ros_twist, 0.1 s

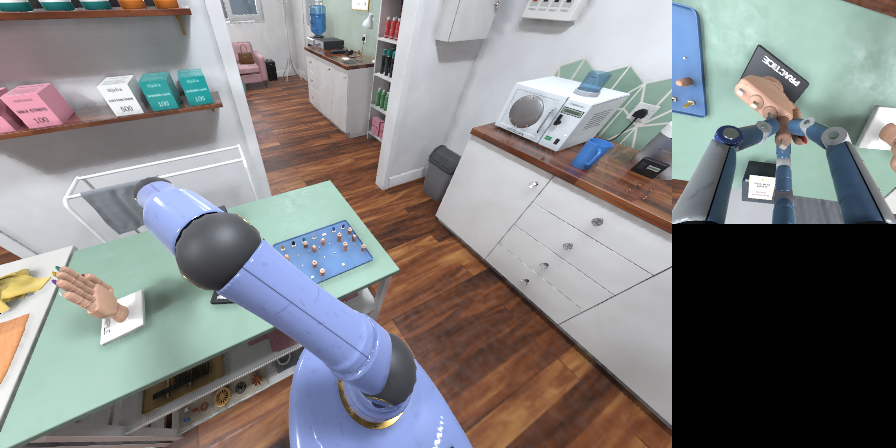R 519 301 178, 1 0 -100, 29 96 0, 14, tips 0 -15 147, 11 7 147, -15 8 147. Base. Camera 12 117 731, 62 -30 -72, -43 -90 0

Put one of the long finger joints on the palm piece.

twist: {linear: {x: 0.000, y: 0.000, z: 0.000}, angular: {x: 0.00, y: 0.00, z: 0.00}}
gripper: {position: 0.018}
thumb: {thumb_x: 0.000, thumb_y: 0.000, thumb_z: 0.000}
index: {index_x: 0.000, index_y: 0.000, index_z: 0.000}
middle: {middle_x: 0.000, middle_y: 0.000, middle_z: 0.000}
cmd_vel: {linear: {x: 0.000, y: 0.000}, angular: {z: 0.00}}
